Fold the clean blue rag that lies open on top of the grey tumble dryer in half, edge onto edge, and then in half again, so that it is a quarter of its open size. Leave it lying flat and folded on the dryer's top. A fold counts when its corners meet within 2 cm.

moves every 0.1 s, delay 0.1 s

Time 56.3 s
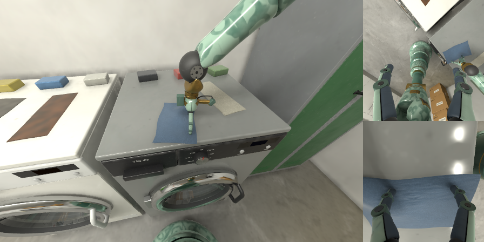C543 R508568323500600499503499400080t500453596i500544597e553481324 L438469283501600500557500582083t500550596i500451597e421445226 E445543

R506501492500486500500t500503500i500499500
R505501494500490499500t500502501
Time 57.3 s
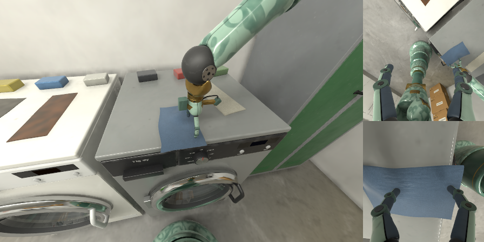C543 R508563313499599514520514403068t500460597i500539597e555479323 L438469283500600500557500582083t500550596i500451597e420445225 E445543

R479508462524503507500t500502500
R486519478521502506500t500501500i500498500
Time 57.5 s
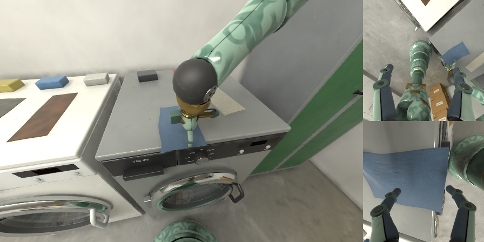C543 R502564303494593536517536408065t500461597i500537597e547493322 L438469283501600500557500582083t500550596i500451597e420445226 E445543

R494524495516501504500t500505501i500489501
R498516509509500502500t500501500i500499500
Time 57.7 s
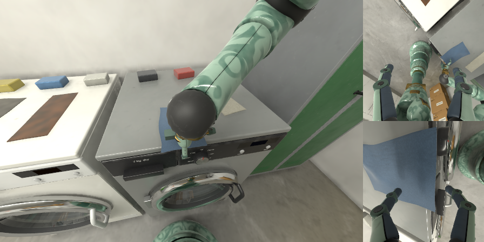C543 R500569302491588547515548413061t500463597i500535597e543501320 L438469283501600500557500582083t500550596i500451597e421445226 E445543

R498506514504500500500t500504500i500493500
R499501509t500502499i500497499
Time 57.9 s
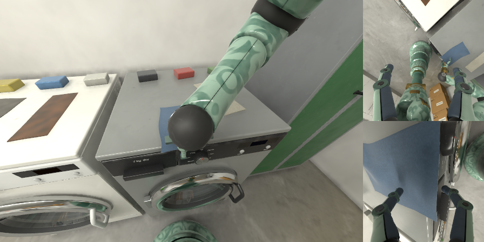C543 R500570304491587549515550415057t500464597i500532597e543501320 L438469283500600500557500582083t500550596i500451597e421445226 E445543

R500500502t500503499
Rt500503500i500498500
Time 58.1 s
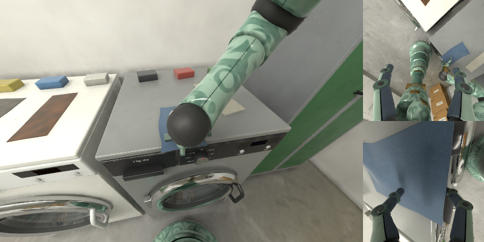C543 R499571306491586550515551415052t500466596i500530597e543501320 L438469283500600500557500582083t500550596i500451597e421445226 E445543

Rt500504500
hold
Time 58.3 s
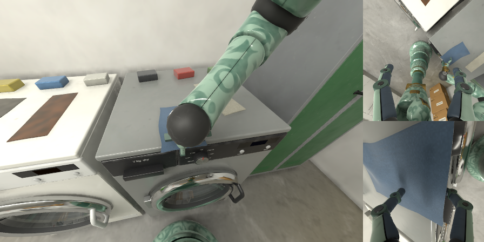C543 R500571306491586550515551415050t500468596i500529597e543500320 L438469283501600500557500582083t500550596i500451597e421445226 E445543

Ri500495500
R500499498t500502500
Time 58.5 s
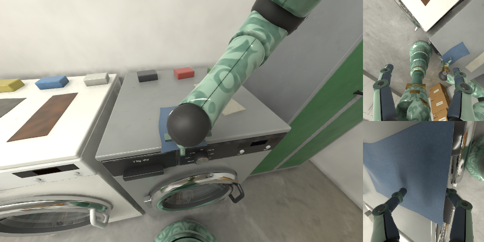C543 R500571306491586550515550415046t500470596i500528597e543500320 L438469283501600500557500582083t500550596i500451597e421445226 E445543

R500497497t500503500i500495500
R500495496499501500500t500504500i500495500
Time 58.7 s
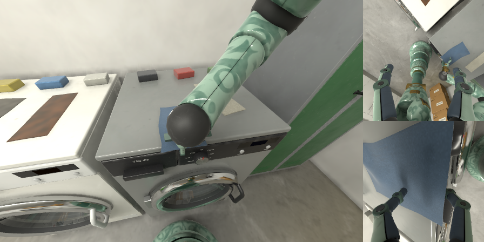C543 R499570305491586550515550415042t500472596i500524597e543501320 L438469283501600500557500582083t500550596i500451597e421445226 E445543

R500494497t500505500i500495500
R500494497t500505500i500495500
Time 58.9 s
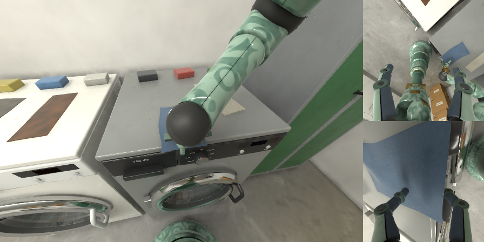C543 R499570305492587549514550414038t500473596i500522597e543500320 L438469283501600500557500582083t500550596i500451597e421445226 E445543

R500495497t500505500i500495500
R500495497t500505500i500495500
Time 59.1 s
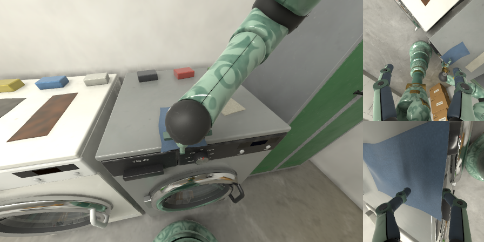C543 R499568304492587549514550414032t500477596i500520597e543500320 L438469283501600500557500582083t500550596i500451597e421445226 E445543

R500495498t500505500i500495500
R501496498t500505500i500494500
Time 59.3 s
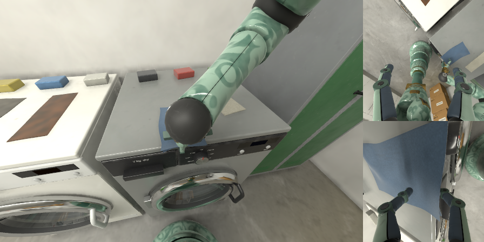C543 R499567304492587549514550414025t500480596i500517597e543500320 L438469283501600500557500582083t500550596i500451597e421445226 E445543

R501497497t500505500i500499500
R501498496t500505500
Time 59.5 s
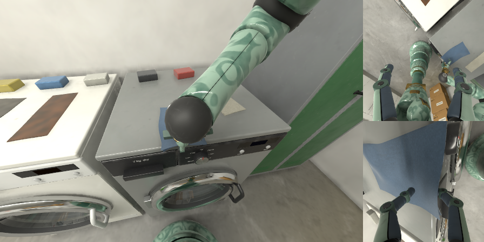C543 R500567304492587549514550414021t500483596i500515597e543499320 L438469283501600500557500582083t500550596i500451597e421445226 E445543

R500500496t500505500
R500501496t500505500
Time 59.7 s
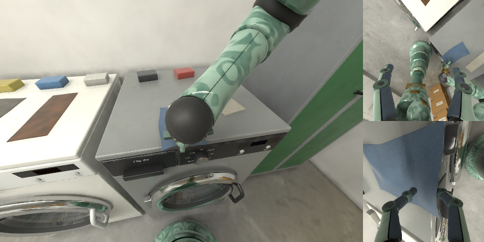C543 R500567303492587549514550414018t500486596i500515597e543500320 L438469283501600500557500582083t500550596i500451597e421445226 E445543

R501501496t500505500
R501501496t500505500
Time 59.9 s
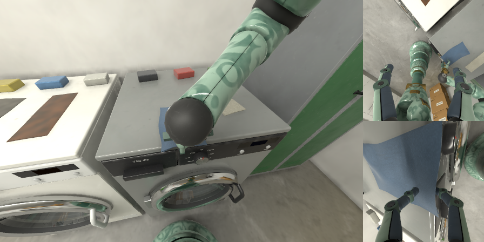C543 R500567303492587549514550414015t500490596i500516597e543500320 L438469283501600500557500582083t500550596i500451597e421445226 E445543

R501501496t500505500
R501501496t500505500
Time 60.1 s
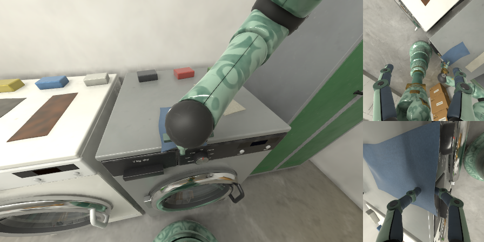C543 R500568302492587549514550414012t500493596i500516597e543501320 L438469283501600500557500582083t500550596i500451597e421445226 E445543

Rt500505500
R501499498t500505500
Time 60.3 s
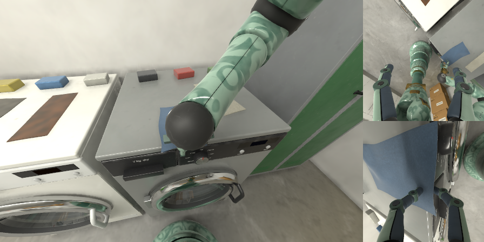C543 R500568302492587549514550414010t500495596i500516597e543501319 L438469283501600500557500582083t500550596i500451597e421445226 E445543

R500493500495500499500t500505500
R500488503489500498500t500505500
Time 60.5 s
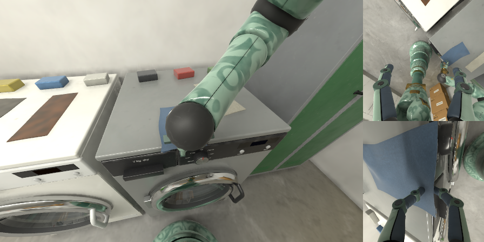C543 R500568302492587548514549414007t500498597i500516597e543501319 L438469283501600500557500582083t500550596i500451597e421445226 E445543

R499483506484500498500t500503498i500492498
R499481508483500497500t500508495i500484494
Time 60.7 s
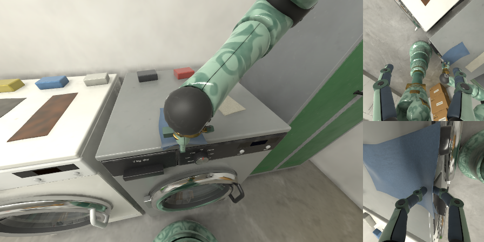C543 R500564303494593536515537408003t500501596i500515597e546494322 L438469283501600500557500582083t500550596i500451597e421445226 E445543

R498479512482500497500t500512492i500478490
R497478516482500497500t500512492
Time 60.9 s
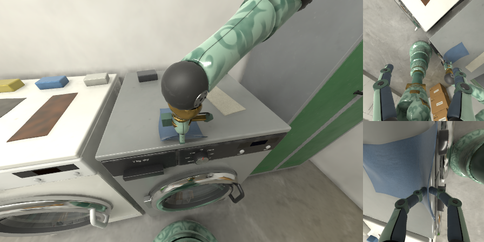C543 R500561305496596527516527405000t500501596i500512596e547491323 L438469283500600500557500582083t500550596i500451597e421445226 E445543

R496478521482500497500i500481491
R496480525482500497500
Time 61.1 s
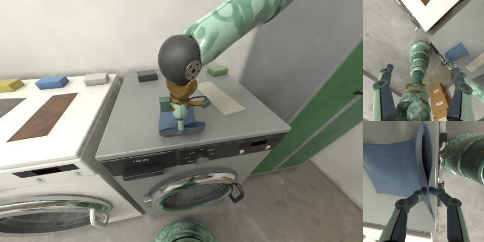C543 R499555310498599511516511402000t500501595i500511596e551482325 L438469283501600500557500582083t500550596i500451597e421445226 E445543

R496484528482500497500
R495488529482500497500
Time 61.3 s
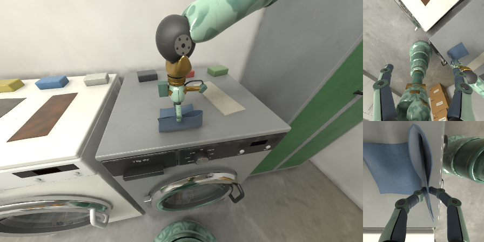C543 R498552316500600497516497401000t500501595i500511596e552478325 L438469283501600500557500582083t500550596i500451597e421445226 E445543

R495495531482500497500
R495502532482500497500
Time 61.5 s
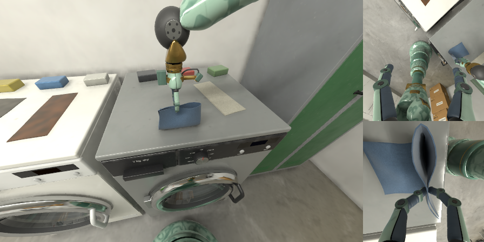C543 R497550321502599488516487402000t500501595i500511596e552478325 L438469283501600500557500582083t500550596i500451597e421445226 E445543

R494512530483499497500
R495520527486499498500
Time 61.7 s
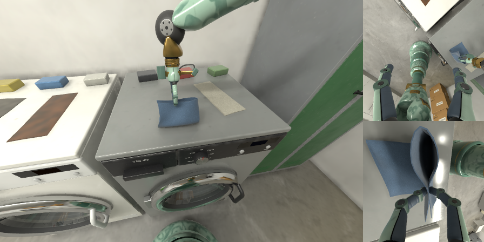C543 R496552328504597475515474405000t500501595i500511596e549479326 L438469283501600500557500582083t500550596i500451597e421445226 E445543

R497525521489500498500
R498526514492500498500
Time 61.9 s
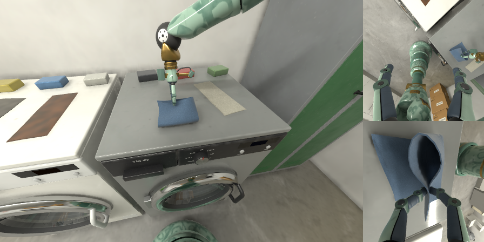C543 R496561329506593463515463408000t500501596i500511596e542488322 L440472278501600500557500582083t500550596i500451597e422448220 E445543

R499521509495500499500
R500515505497500500500
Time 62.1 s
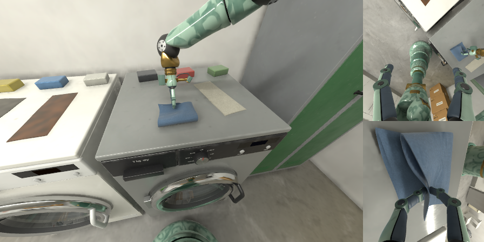C543 R495566332506591459515459410000t500501596i500511596e538492321 L440472278501600500557500582083t500550596i500451597e422448220 E445543

R500508502
hold
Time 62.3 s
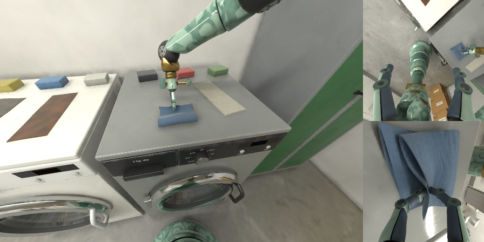C543 R495568332506591458515457411000t500501596i500511596e537493321 L440472278501600500557500582083t500550596i500451597e422448220 E445543

hold
hold
R500497502503500500500t500509494i500484492
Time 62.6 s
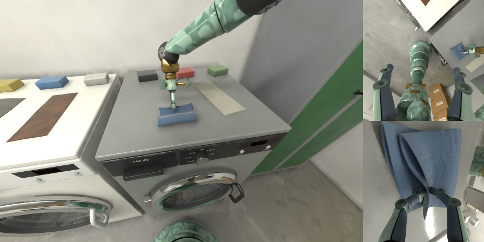C543 R495568332506591458515458411000t500501596i500511596e536494321 L440472278501600500557500582083t500550596i500451597e422448220 E445543

R500496504507500501500t500497498i500493497e502493502
R499494506510500502500t500483501i500505501
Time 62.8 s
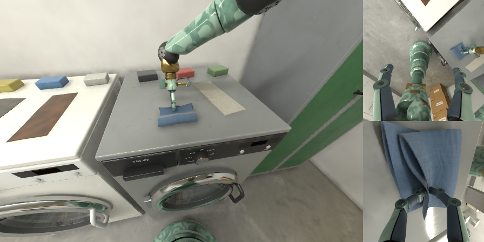C543 R495568333506592461515460410000t500501596i500511596e537493321 L440472278501600500557500582083t500550596i500451597e422448220 E445543

R499492506514500502500t500487501i500503501
R500486505521502502500t500477501i500516502
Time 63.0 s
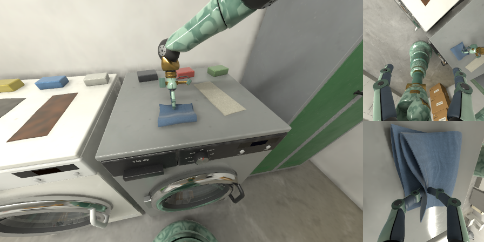C543 R495567335505594466516466407003t500495595i500510595e538492322 L440472278501600500557500582083t500550596i500451597e422448220 E445543

R501481502527506503500t500473500i500525501
R502484495521519502500t500470500i500530500
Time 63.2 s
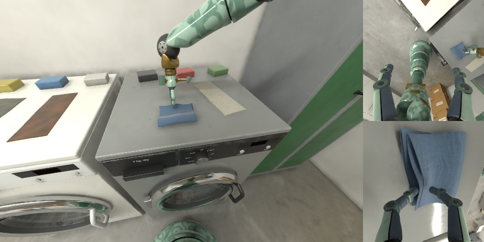C543 R495564337503599485514485402028t500480597i500518597e544486322 L440472278501600499557500582083t500550596i500451597e422448220 E445543

R503491488511532501500t500480499
R504496484504538500500
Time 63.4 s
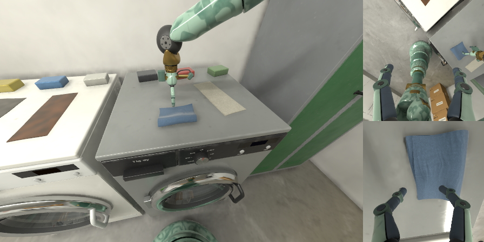C543 R495561336500600498498498400066t500460597i500537598e547484321 L440472278500600500557500582083t500550596i500451597e422448220 E445543

R505498483501540500500
R505498484500540500500
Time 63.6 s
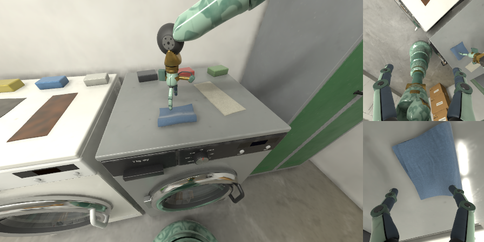C543 R494558338500600500477500403077t500455596i500543597e547481326 L438469283501600500557500582083t500550596i500451597e421445225 E445543

R505498484500540500500
R505499483500540500500
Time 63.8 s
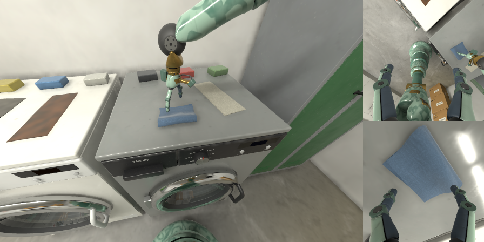C543 R497560330500600501450500414079t500455596i500545597e550484321 L440472278501600499557500582083t500550596i500451597e422448220 E445543

R506499483500540500500
R505499484500539500500
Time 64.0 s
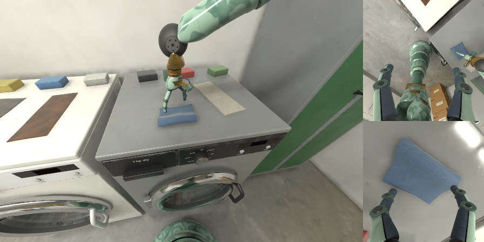C543 R497557331500600501422500438079t500454596i500545597e550480325 L438469283501600500557500582083t500550596i500451597e421445225 E445543

R505499485499537500500
R504499488500529500500
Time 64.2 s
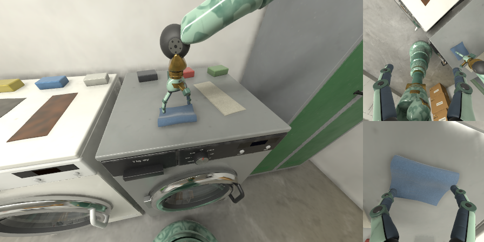C543 R498557328500600501408500462079t500454596i500545597e551480325 L438469283501600500557500582083t500550596i500451597e421445225 E445543

R503499491500520500500
R501499495500510500500
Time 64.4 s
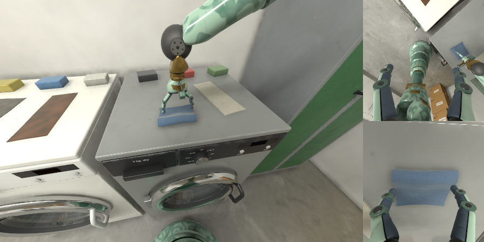C543 R498557326500600500402500480079t500454596i500545597e552480325 L438469283501600500557500582083t500550596i500451597e421445225 E445543

hold
hold
